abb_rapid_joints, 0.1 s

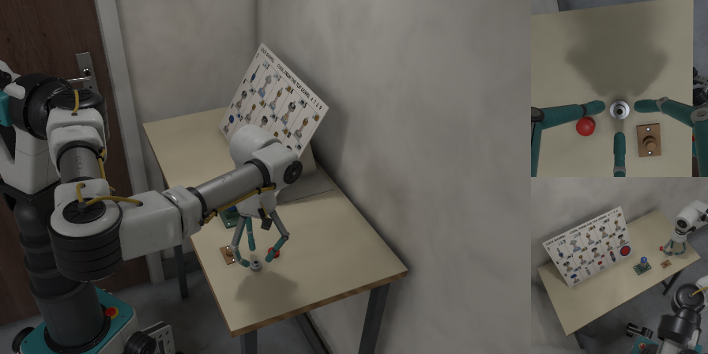R joints 88 135 -89 120 -88 85 57, 146 -562 40, 0 0 -100, -30 95 0, 42, tips 0 -27 200, 24 14 199, -24 14 200. Torso joints 299. Base. Camera -524 -985 875, 68 40 -61, 51 -86 0
MoveAbsJ [88.2,135.1,-88.9,119.8,-87.9,84.7,57.2], vmax, fine, tool0;
g_MoveTo 42.0;
Set_thumb [0.0,-27.2,199.6];
Set_index [23.9,13.7,199.1];
Set_middle [-23.6,13.8,199.7];
Set_torso [298.5];
Set_base [0.0,0.0,0.0];

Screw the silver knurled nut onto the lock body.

MoveAbsJ [88.2,135.1,-89.4,119.8,-88.1,84.3,57.1], vmax, fine, tool0;
g_MoveTo 41.6;
Set_thumb [0.0,-27.6,199.5];
Set_index [23.5,13.5,199.0];
Set_middle [-23.7,13.5,199.4];
Set_base [0.2,0.0,0.0];
